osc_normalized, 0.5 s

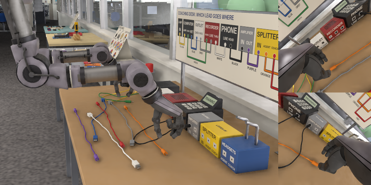R 509 -246 872, -4 -1 -100, 99 14 -4, 29, tips 15 25 124, 22 69 125, 5 69 126, -11 40 67, -27 38 59. L 420 265 873, -3 -1 -100, -99 -13 3, 29, tips 15 -25 125, 22 -69 125, 5 -69 125, -11 -40 66, -27 -38 59. Base. Camera 272 -1274 1291, 14 96 -26, 99 -14 0

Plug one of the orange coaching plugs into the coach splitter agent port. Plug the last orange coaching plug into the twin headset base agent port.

[-0.019, -0.019, -0.001, 0.000, 0.000, -0.014, 0.40, 0.000, 0.000, 0.000, 0.000, 0.000, 0.000, 0.000, 0.000, 0.000, 0.000, 0.000, 0.000, 0.000, 0.000, 0.000, 0.045, 0.019, -0.001, 0.000, 0.000, -0.007, 0.39, 0.000, 0.000, 0.000, 0.000, 0.000, 0.000, 0.000, 0.000, 0.000, 0.000, 0.000, 0.000, 0.000, 0.000, 0.000, 0.001, 0.000, -0.001]
